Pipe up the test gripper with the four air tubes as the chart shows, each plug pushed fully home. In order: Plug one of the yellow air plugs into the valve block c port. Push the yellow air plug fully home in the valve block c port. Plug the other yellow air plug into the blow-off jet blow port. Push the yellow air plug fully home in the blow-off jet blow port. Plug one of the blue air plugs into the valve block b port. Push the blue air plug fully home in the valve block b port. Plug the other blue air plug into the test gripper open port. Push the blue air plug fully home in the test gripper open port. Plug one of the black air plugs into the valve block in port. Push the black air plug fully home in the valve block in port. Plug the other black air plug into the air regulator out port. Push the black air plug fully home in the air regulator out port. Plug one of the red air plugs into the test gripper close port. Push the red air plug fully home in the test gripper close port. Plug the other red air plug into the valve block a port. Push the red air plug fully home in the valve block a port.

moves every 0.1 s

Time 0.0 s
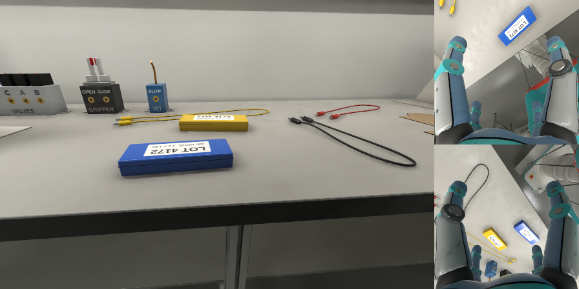C525 R551469302500600500402500479126t500427623i572500623m500572623r428500623e615450296 L472455308500600500598500521126t500573623i573500623m500427623r427500623e417432273 E488525

R500499499 L500499499
L500498499 E509499
E533496
E566491
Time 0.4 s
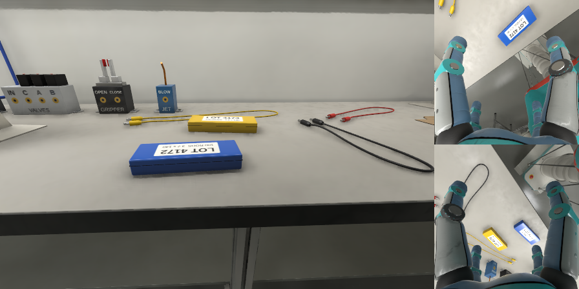C524 R557470298500600500401500487126t500427623i572500623m500572623r428500623e619450287 L478455310500600500599500514126t500573623i573500623m500427623r427500623e420433279 E492524

E598487
E623483
E635482
E633482
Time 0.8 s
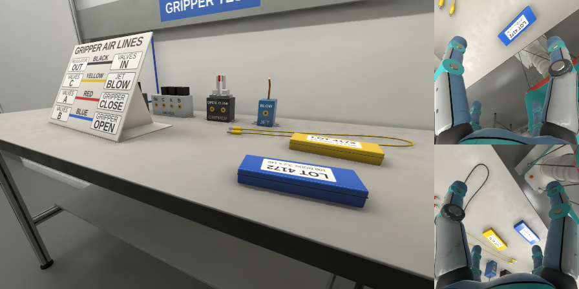C520 R584471261500600500407500537126t500427623i572500623m500572623r428500623e633452220 L521457310500600500593500463126t500573623i573500623m500427623r427500623e456434312 E522520

E615485
E585489
hold
hold
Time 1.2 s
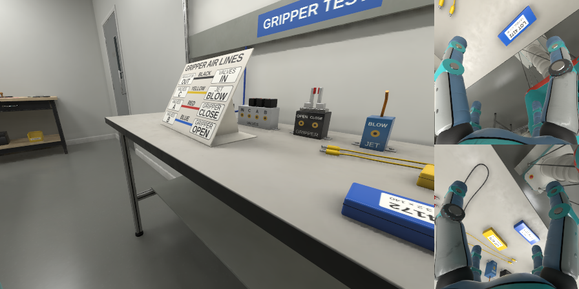C518 R591472230500600500426500567126t500427623i572500623m500572623r428500623e623453174 L549458298500600500574500433126t500573623i573500623m500427623r427500623e488435322 E542517

hold
hold
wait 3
E498499
E483498
